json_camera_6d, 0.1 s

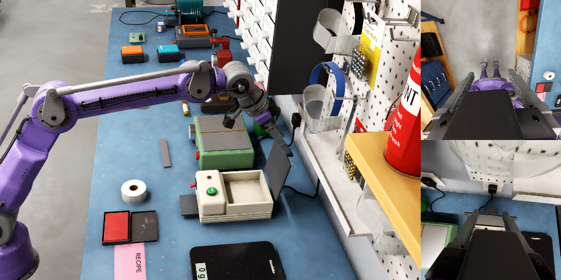R 193 5 1199, 54 62 56, 14 60 -79, 56. L -713 -284 1233, -3 80 59, 99 -5 12, 80. Camera 932, 3 -80 -59
{"right": {"position": [0.193, 0.005, 1.199], "rotation": [0.827, -0.511, -0.236, 0.142, 0.595, -0.791], "gripper": 0.056}, "left": {"position": [-0.713, -0.284, 1.233], "rotation": [-0.129, -0.593, 0.795, 0.991, -0.054, 0.121], "gripper": 0.080}}

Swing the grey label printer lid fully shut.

{"right": {"position": [0.211, 0.019, 1.211], "rotation": [0.829, -0.507, -0.236, 0.139, 0.596, -0.791], "gripper": 0.056}, "left": {"position": [-0.713, -0.284, 1.233], "rotation": [-0.129, -0.593, 0.795, 0.991, -0.053, 0.122], "gripper": 0.080}}
